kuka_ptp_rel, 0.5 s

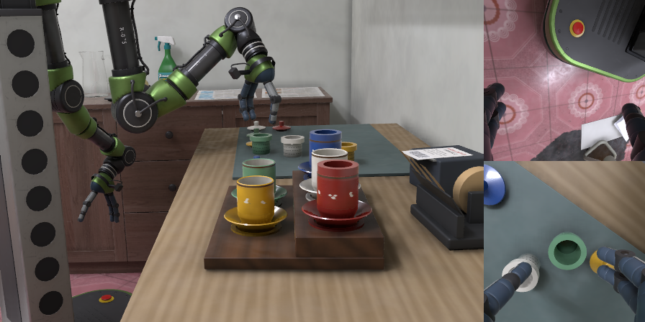R joints 20 -3 133 -41 -110 -129, 365 -397 885, 0 -1 -100, 5 100 -1, 73, tips 0 -46 145, 12 44 146, -12 45 146. L joints 20 0 53 -4 -109 -6, 218 279 484, -28 -11 -95, -93 -23 30, 126, tips 0 75 145, 12 -74 147, -12 -74 147. Torso joints 549. Base. Camera -596 -1468 1114, 62 75 -23, 76 -65 -3

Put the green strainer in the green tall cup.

R: PTP_REL {A1 -0.15, A2 0.04, A3 -0.10, A4 0.22, A5 -0.13, A6 0.12}
R: GRIP(73.3)
